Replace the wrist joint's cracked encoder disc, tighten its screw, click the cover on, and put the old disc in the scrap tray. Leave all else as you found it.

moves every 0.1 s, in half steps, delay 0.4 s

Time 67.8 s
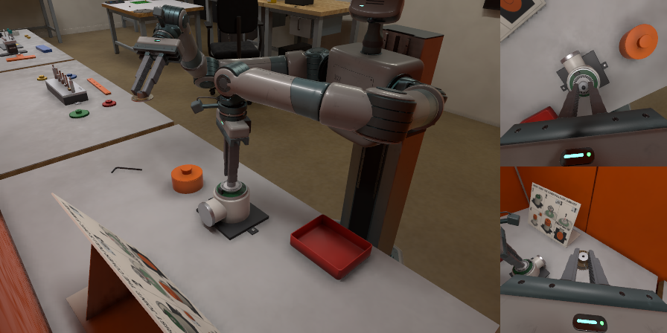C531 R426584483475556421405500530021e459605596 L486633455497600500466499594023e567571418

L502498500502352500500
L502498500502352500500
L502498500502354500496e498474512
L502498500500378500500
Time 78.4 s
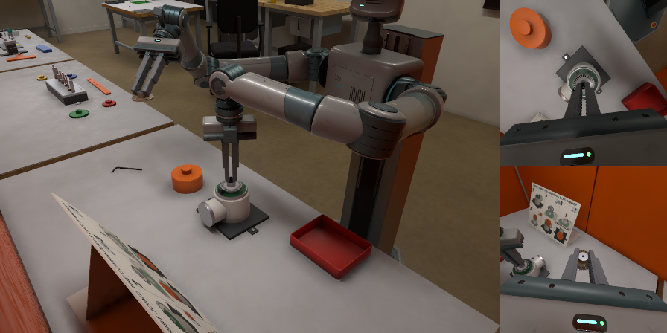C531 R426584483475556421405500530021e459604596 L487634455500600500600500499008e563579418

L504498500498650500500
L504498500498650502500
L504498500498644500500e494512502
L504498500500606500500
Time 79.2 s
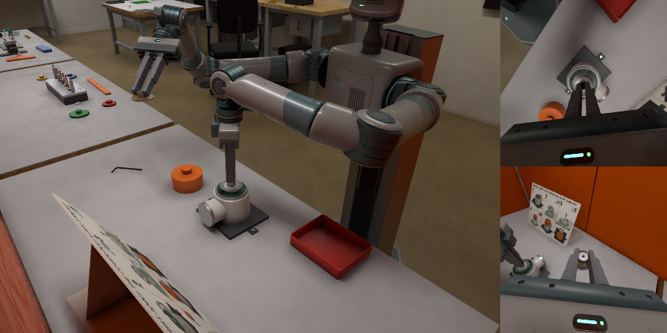C531 R426584483475556421405500530021e459604596 L486634455499600500493500400008e562583418

L502498502500358498500e500486504
L502498502500352498500
L502498502500350500500
L502498500500350500500
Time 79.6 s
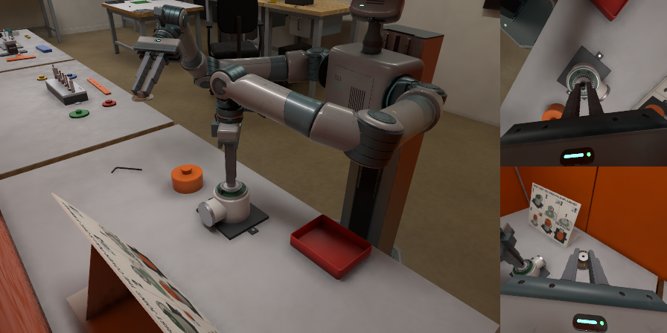C531 R426584483475556421405500530021e459604596 L487634455499600500495500400015e563583418

L502498500502350500500
L504498500502350500500
L502498500502350500500e502486502
L502498502500350500500
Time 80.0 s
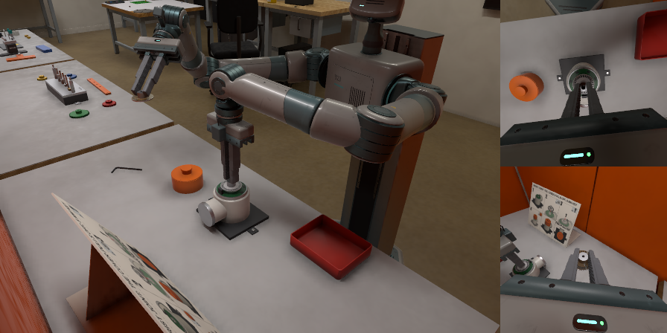C531 R426584483475556421405500530021e459605596 L487634455500600499575500433015e563581418

L502498502500350500500
L502498502500350500500
L502498502500350500500
L502498500500348500500
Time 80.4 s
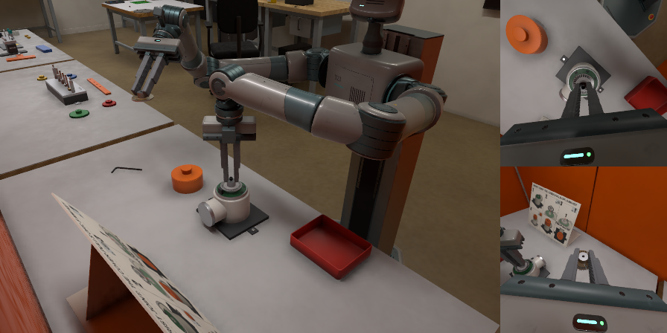C531 R426584483475556421405500530021e459605596 L487634455500600500600500509015e563579418

L502498500500348500500e502482504
L502496500500350500500
L502498502500350500500
L502498502500350500500
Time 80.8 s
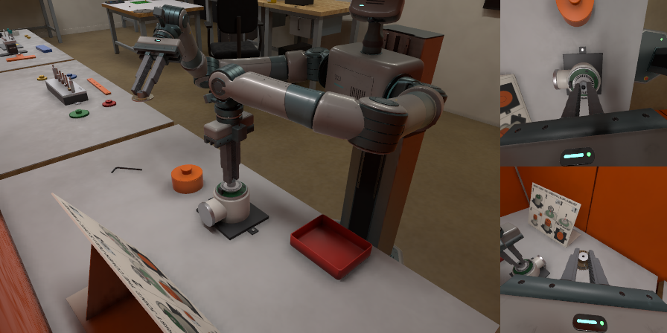C531 R426584483475556421405500530021e459604596 L487634455500600500561500580015e564576419

L502498500500350500500
L502498500500350502500e502478506
L502498500500350500500
L502496500500348500500
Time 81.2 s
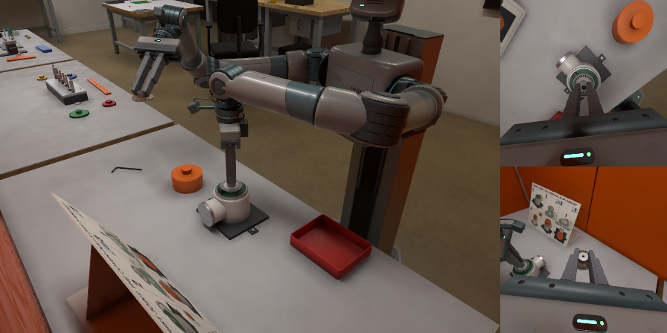C531 R426584483475556421405500530021e459604596 L487634455500600500482500598015e564573419

L502498502502348500500
L502498502502350500500
L502498502500350500500
L504498500500350500500e498472512
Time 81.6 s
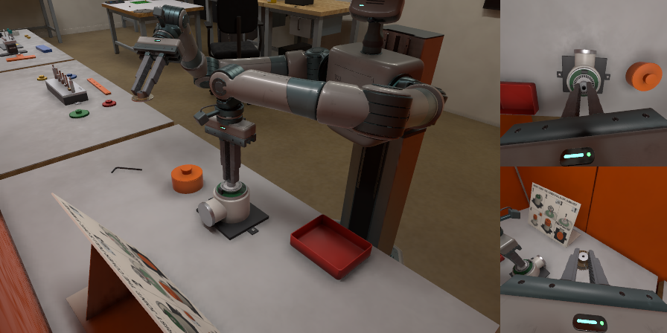C531 R426584483475556421405500530021e459605596 L487634455500600500416500554015e565569420

L504498502500356500500
L502498500500396500500
L502498502500440500500
L502498500
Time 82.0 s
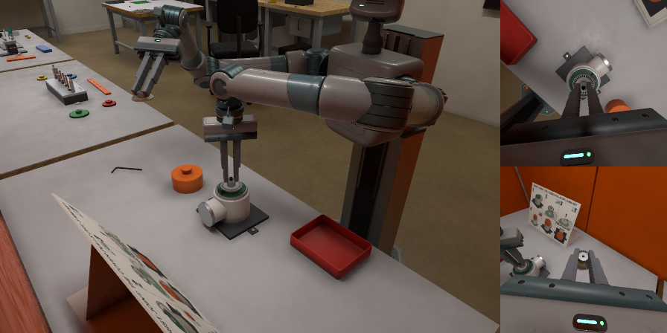C531 R426584483475556421405500530021e459604596 L487634455499600500403500474015e566566421

hold
hold
hold
L502498502500546500484
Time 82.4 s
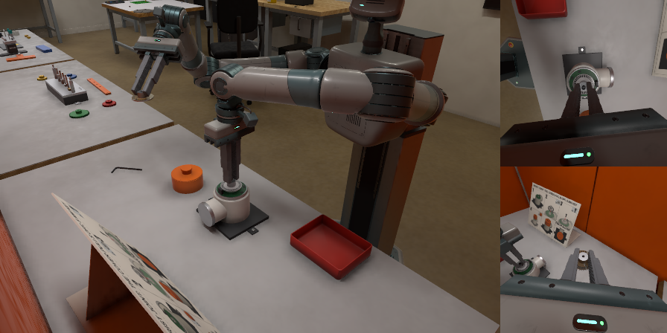C531 R426584483475556421405500530021e459604596 L487634455499600500431499428015e566562422

L502498502500592500500
L502498502500628500500
L502498502500642500500
L502498502500648500500
L502498502500650502500e494526494
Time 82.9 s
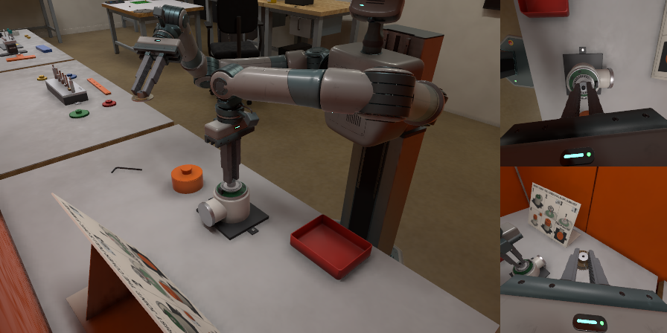C531 R426584483475556421405500530021e459604596 L487634455499600500429499429013e566562422

L502498502500650502500
L502498502500650502500
L502498502500650502500
L502498502500650500500
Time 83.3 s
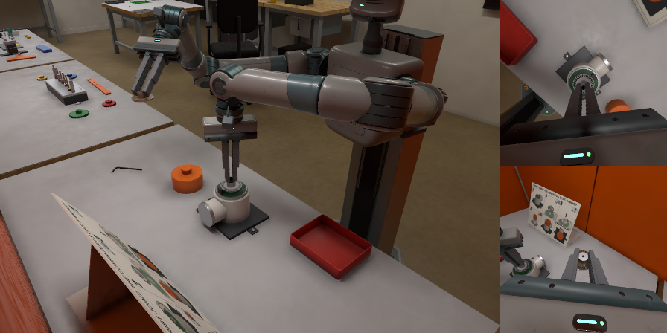C531 R426584483475556421405500530021e459604596 L487634455500600500400500495008e565566421

L504498502500652500500
L504498502500652502500
L504498502500650502500e494522498
L504498502500650502500
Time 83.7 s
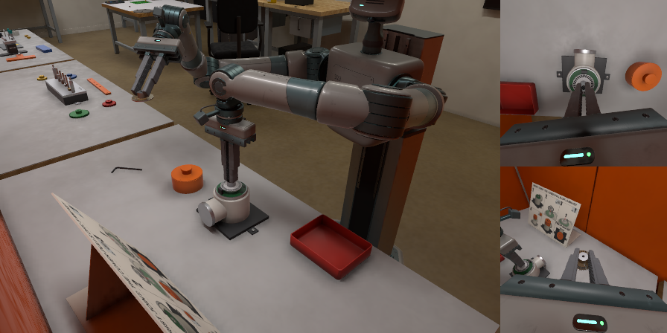C531 R426584483475556421405500530021e459604596 L487634455499600500428499570008e565570420

L504500500498650500500
L504500500498650500500
L504500500498650500500
L504500500498650500500
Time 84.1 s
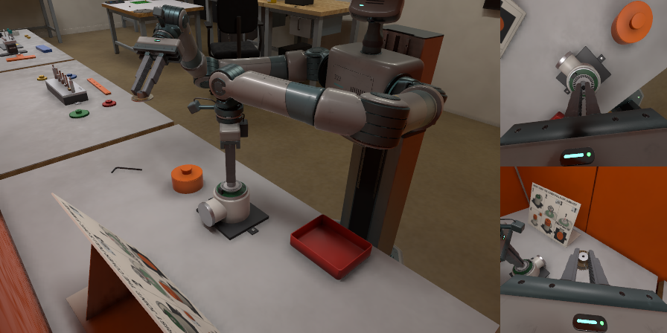C531 R426584483475556421405500530021e459604596 L487634455500600501503499600008e564574419

L504500500498652500500e490516502
L502500500500652500500
L502500500498652500500
L502500500498650500500
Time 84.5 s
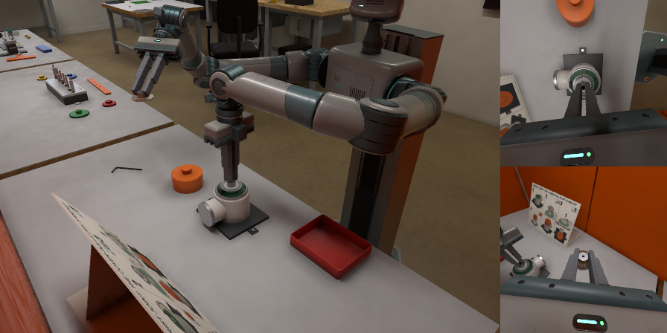C531 R426584483475556421405500530021e459605596 L487634455499600500576500565008e564577418

L502500500498650500500
L502500500500650500500
L502500500500650500500e494512502
L502500500498650500500
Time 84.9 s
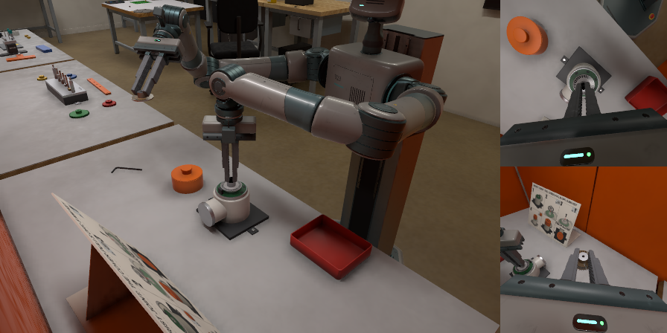C531 R426584483475556421405500530021e459604596 L487634455500600500600500498008e563579418

L502500500498650502500
L502500500498644502500
L502500500500606500500
L502500500500552500514
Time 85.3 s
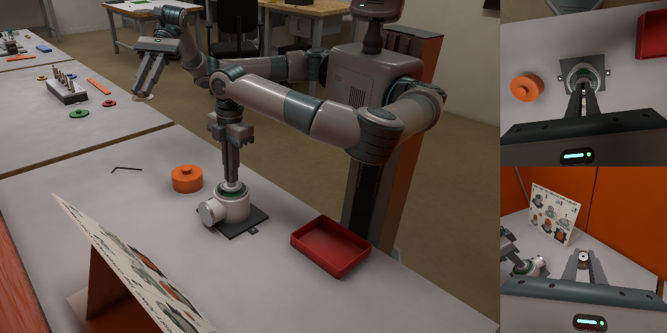C531 R426584483475556421405500530021e459605596 L487634455500600500567500425008e562582418

L502500500500480500507
L502500500500418500500
L502498502500378500500
L502496502500358500500e498486504
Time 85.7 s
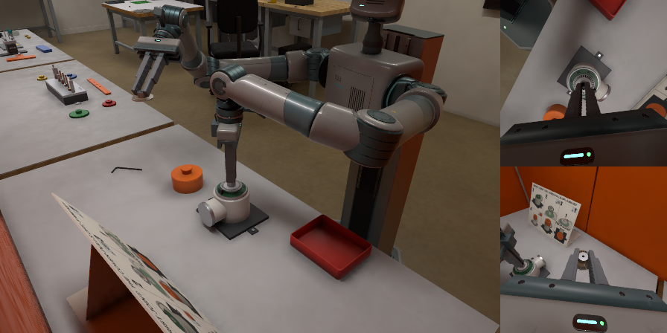C531 R426584483475556421405500530021e459605596 L487634455499600500486500401008e562583418

L502496502500352500500
L502496502500350500500
L502498500502350500500
L502498500502350500500
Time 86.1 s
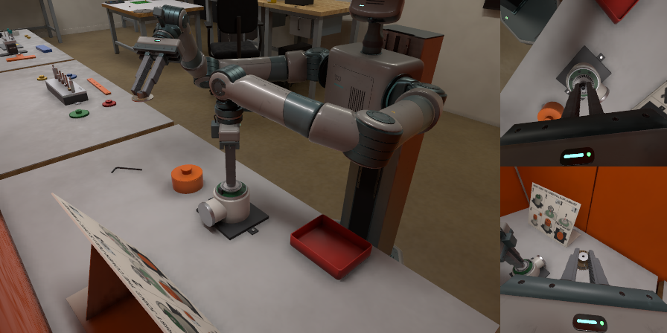C531 R426584483475556421405500530021e459605596 L487635455500600500503500400015e562583418

L502498500502350500500e502486502
L502498502500350500500
L502498502500348500500
L502498502500348500500
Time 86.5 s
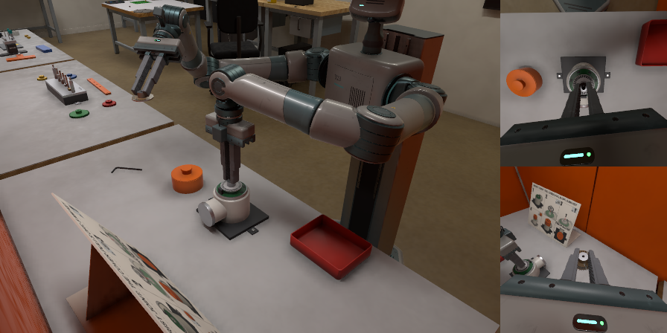C531 R426584483475556421405500530021e459604596 L487635455500600500581500441015e562581418

L502498500500350500500
L502498500502350500500
L502498500502350500500e500484504
L502498500500350500500
